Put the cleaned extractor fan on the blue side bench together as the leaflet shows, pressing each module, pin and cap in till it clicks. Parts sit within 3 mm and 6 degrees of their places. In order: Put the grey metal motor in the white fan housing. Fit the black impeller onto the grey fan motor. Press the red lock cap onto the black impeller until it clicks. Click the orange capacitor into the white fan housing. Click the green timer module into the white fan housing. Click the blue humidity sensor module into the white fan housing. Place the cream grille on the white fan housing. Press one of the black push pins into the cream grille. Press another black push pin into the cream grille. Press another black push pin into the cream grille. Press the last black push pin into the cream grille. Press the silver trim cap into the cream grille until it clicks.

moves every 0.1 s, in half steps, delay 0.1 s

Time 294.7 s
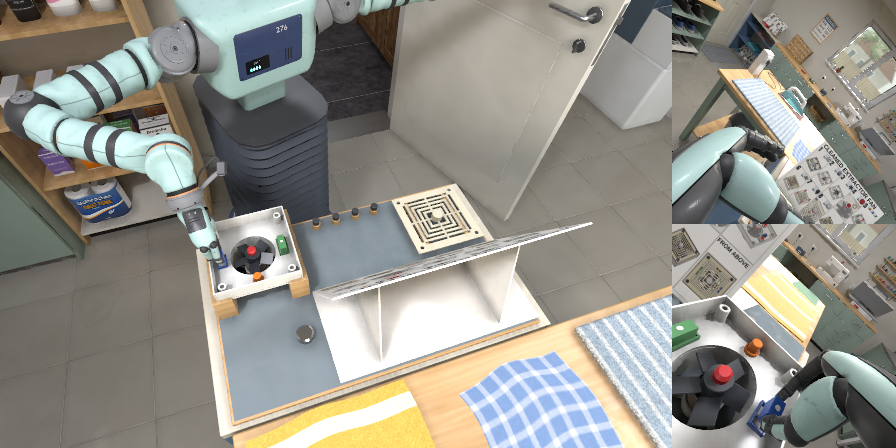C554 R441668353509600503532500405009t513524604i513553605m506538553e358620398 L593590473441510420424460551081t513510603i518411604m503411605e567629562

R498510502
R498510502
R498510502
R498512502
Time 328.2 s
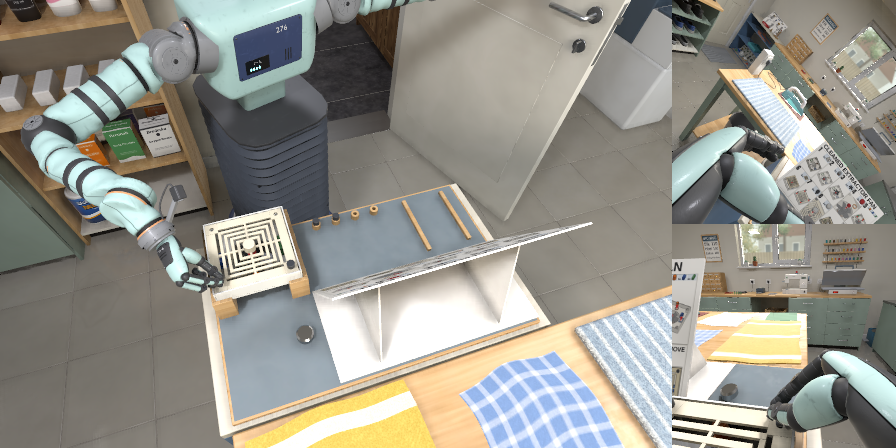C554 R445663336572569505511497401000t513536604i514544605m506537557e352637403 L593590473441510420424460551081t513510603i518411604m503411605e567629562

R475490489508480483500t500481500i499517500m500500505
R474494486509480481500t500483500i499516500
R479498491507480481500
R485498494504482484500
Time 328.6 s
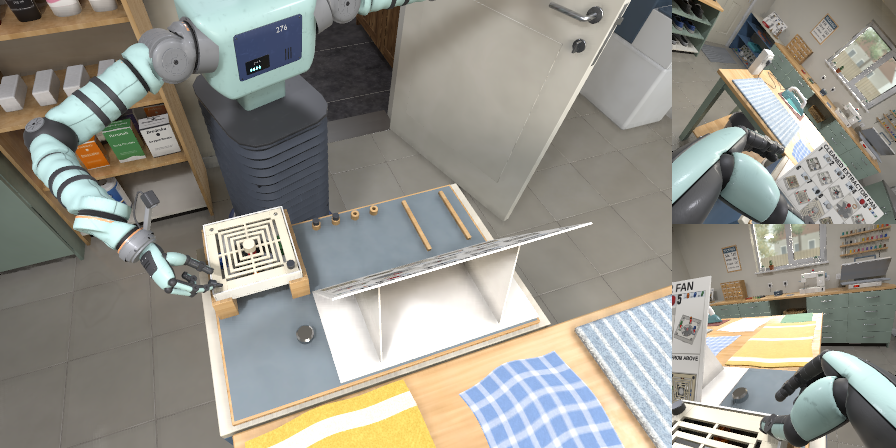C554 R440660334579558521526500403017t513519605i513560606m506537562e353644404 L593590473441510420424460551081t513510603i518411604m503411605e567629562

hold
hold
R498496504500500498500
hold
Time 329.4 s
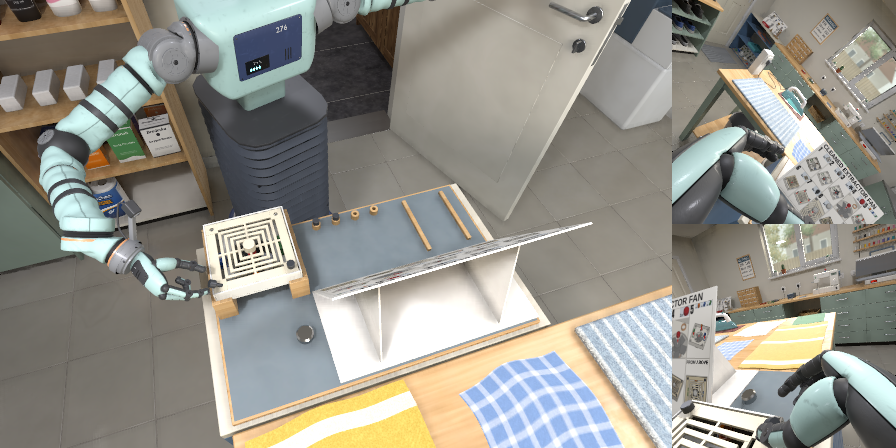C554 R439661334581553525530500405021t513516604i513563606m506537562e354647405 L593590473441510420424460551081t513510603i518411604m503411605e567629562

R501516510499518506500
R505514509500512502500
R509512507
hold
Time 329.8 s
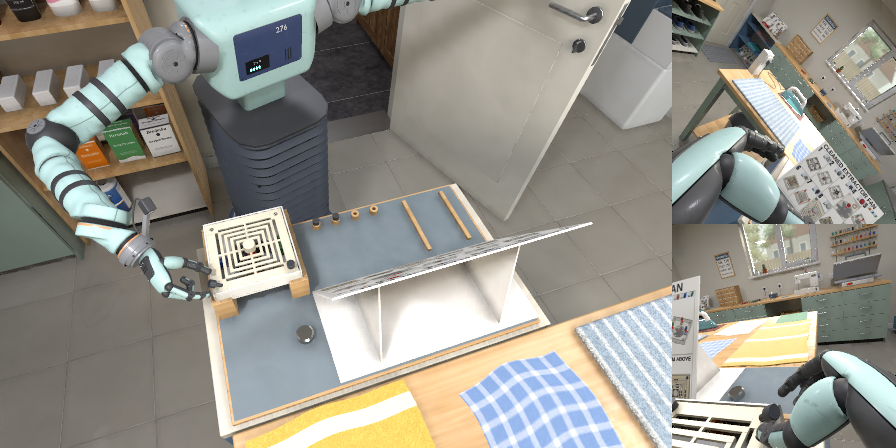C554 R440665335581556515518500402021t513516604i513563606m506537562e350643406 L593590473441510420424460551081t513510603i518411604m503411605e567629562

R502500502
hold
Rt500505500i500493500
hold
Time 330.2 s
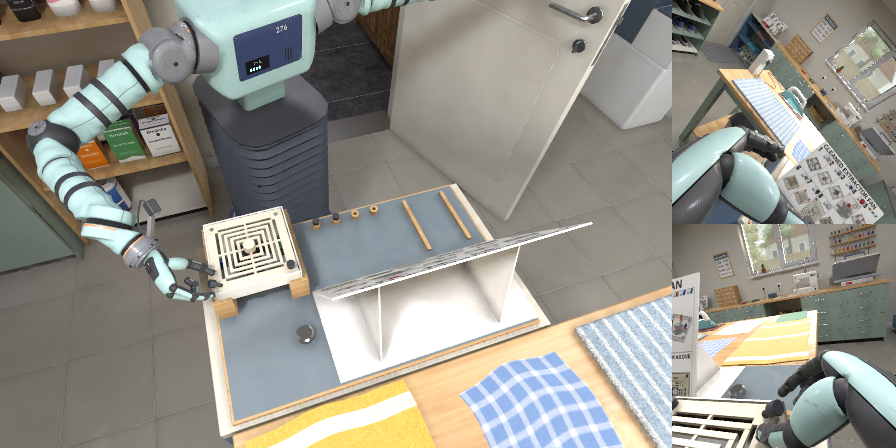C554 R440666335582556515518500402021t513516604i513563606m506537562e350643406 L593590473441510420424460551081t513510603i518411604m503411605e567629562

Rt500505500i500493500
Rt500504500i500493500
Rt500504500i501493500
Rt500504500i501493500
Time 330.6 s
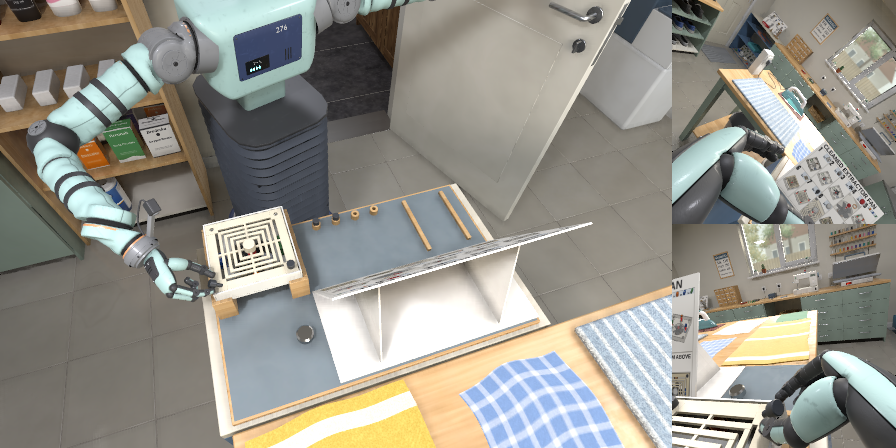C554 R440666335581556515518500402009t513523604i513552606m506537562e351643406 L593590473441510420424460551081t513510603i518411604m503411605e567629562

Rt500504500i501493500
Rt500501500
Rt500504499i501493498m500500499
Rt501509497i502490495m500500497
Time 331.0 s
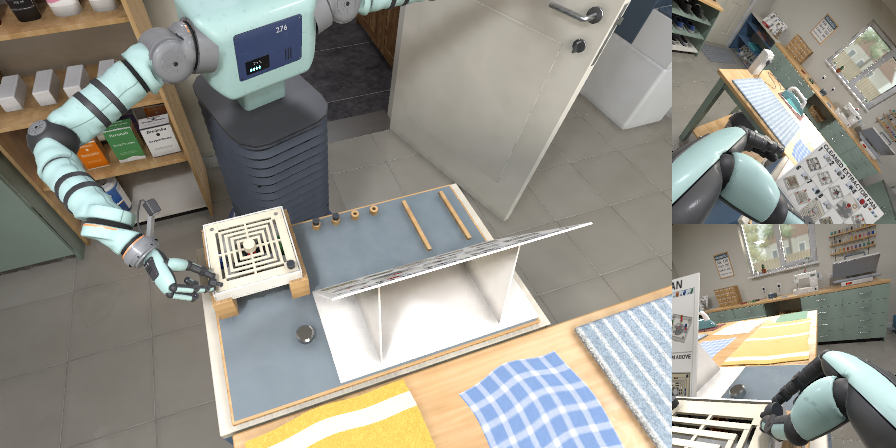C554 R440666335582556515518500402007t513523605i513549607m506537562e350643406 L593590473441510420424460551081t513510603i518411604m503411605e567629562

Rt501514496i502488494
Rm500500497
Rt501514496i501488496m500500497
Ri502488496
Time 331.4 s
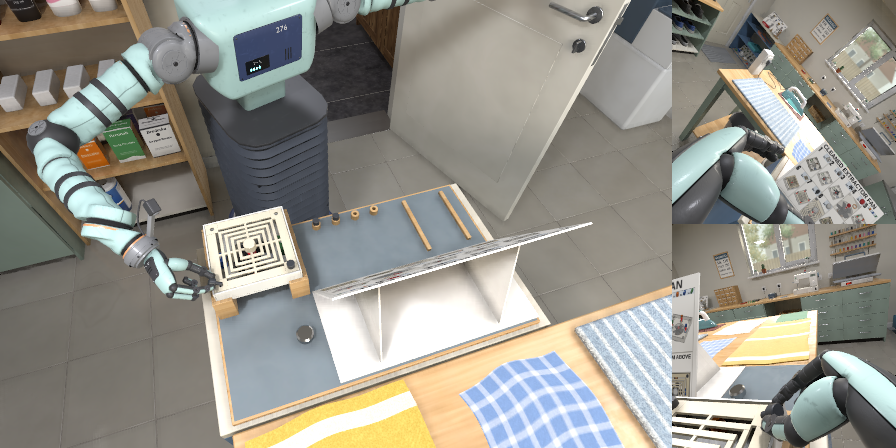C554 R440666335582556515518500402005t512525604i514548605m506537559e351643406 L593590473441510420424460551081t513510603i518411604m503411605e567629562

Rt501510498i501491498m500500497
Rt501506499i501494498
Rm500500497
Rm500500499
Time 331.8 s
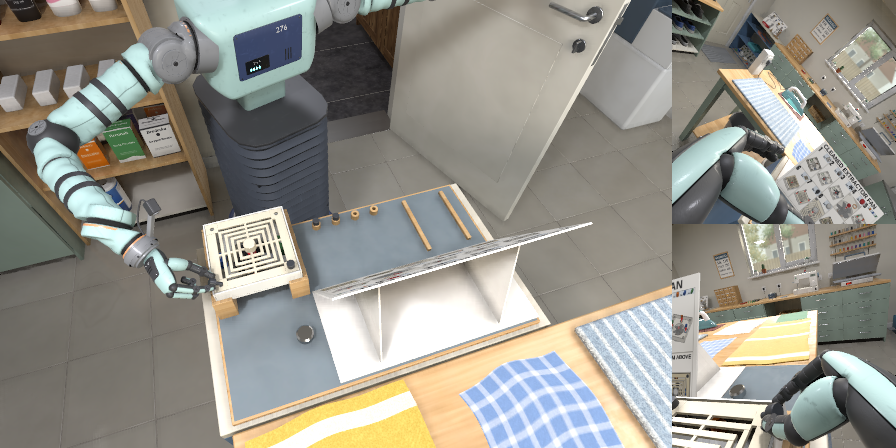C554 R440666335582556515518500402006t513525605i513548606m506537556e351643406 L593590473441510420424460551081t513510603i518411604m503411605e567629562

hold
hold
hold
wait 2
R498492500499502504500
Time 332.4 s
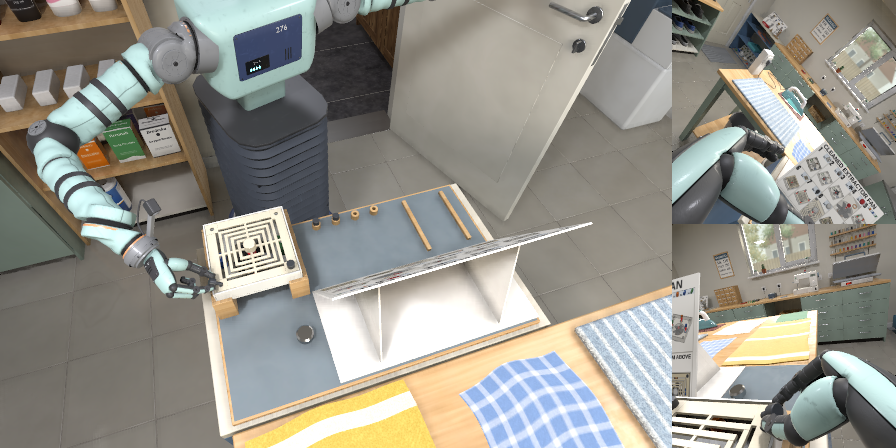C554 R440666335582556515518500402006t513524605i513548606m506537555e351643406 L593590473441510420424460551081t513510603i518411604m503411605e567629562

R500486502501504508500
R504484502502506516500
R506486503503510525500
R504488502505512527500
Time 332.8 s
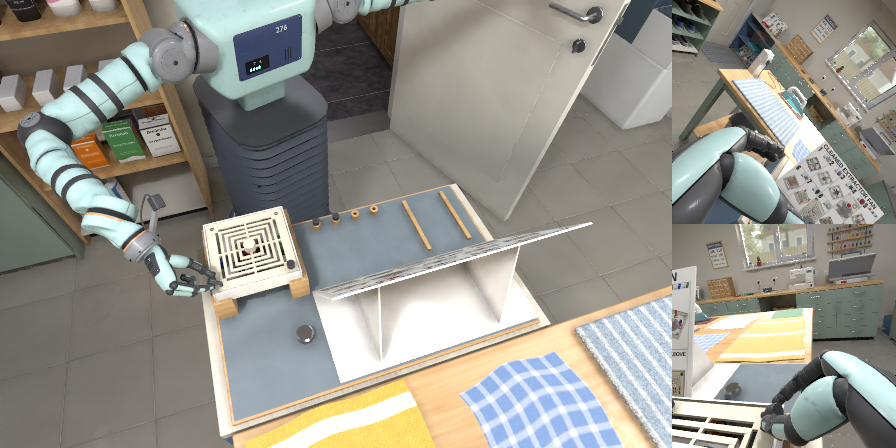C554 R441664335576563513514503401006t513524605i513548606m506537555e351637405 L593590473441510420424460551081t513510603i518411604m503411605e567629562

R504490502505512527500t501508498i501493498
R504490502505512527500t501507498i501494498
R504490502505512527500i501493498
R504490502504512529500
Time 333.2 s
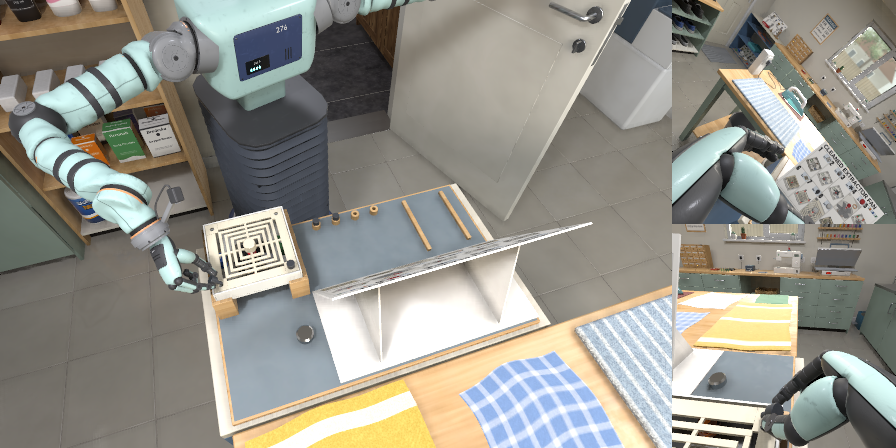C554 R442663335563577509504508400005t513525604i513549606m506537555e354628401 L593590473441510420424460551081t513510603i518411604m503411605e567629562

R506490503504512529500i501493498
R506490503503512527500t501508498
R506490503503512527500t501509498i501491497m500500499
R506490503505512527500t501510497i502490496
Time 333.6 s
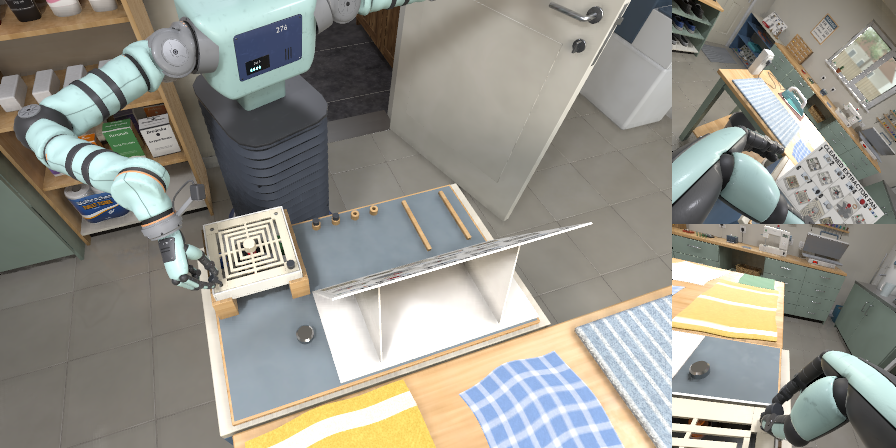C554 R443662335547588506492511401005t513525604i513549606m506537555e359627397 L593590473441510420424460551081t513510603i518411604m503411605e567629562

R506492501505512527500t501511497i502488496m500501498
R506496501504512529500t501512497i502488496
R506496501504512529500t501511497
R506496501505512527500t501512497
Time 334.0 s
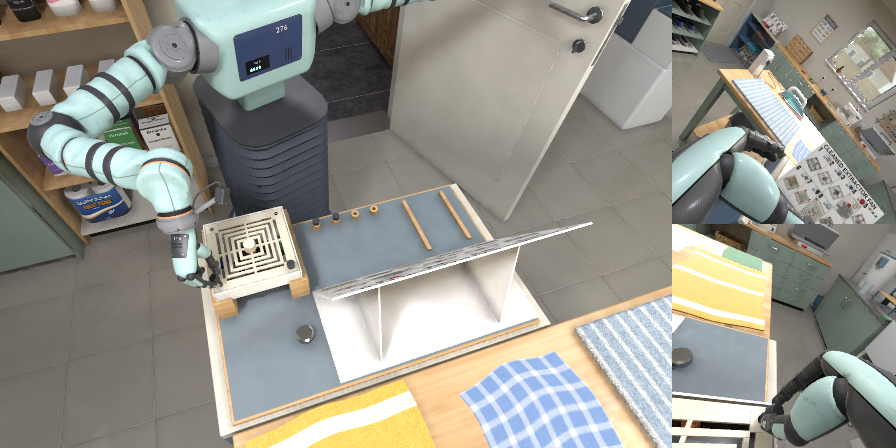C554 R444662335528596506481512403005t513525604i513548606m506538553e368627391 L593590473441510420424460551081t513510603i518411604m503411605e567629562

R506496501505512527500t501513496i502487495
R506496503504512529500t501511497i502489496
R506496503503510527500t502512496i502488495
R504496501501508520500t502513496i502487495
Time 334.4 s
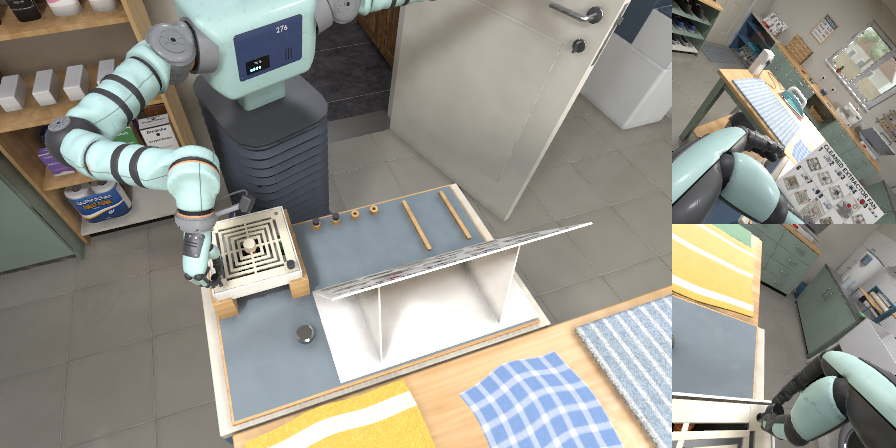C554 R445661335508599508470510405005t513525604i513548606m506538553e379626386 L593590473441510420424460551081t513510603i518411604m503411605e567629562

R502498500502506516500t501509498i501491497m500500499
Rt501506499i501494499m500499500
R498496502500502502500i501494498m500499501
Rm500499502
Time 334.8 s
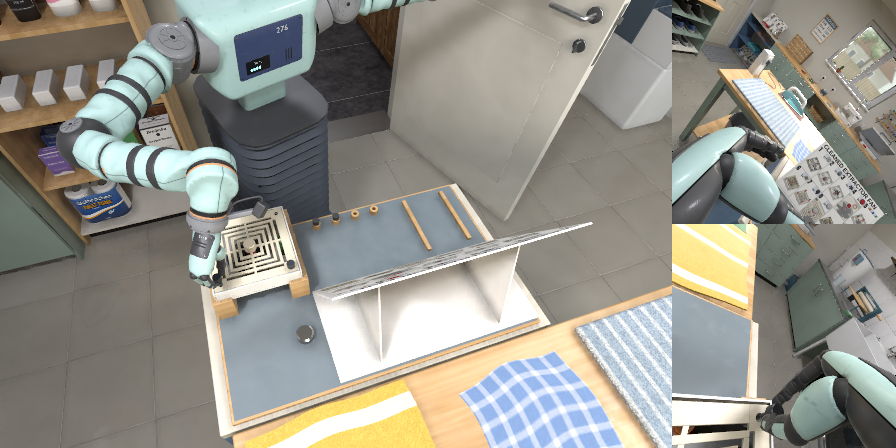C554 R445661335499600509465508407005t513525605i513549606m506538553e385625385 L593590473441510420424460551081t513510603i518411604m503411605e567629562

R498498502
hold
R500500502496500503500
R499502504493500505500
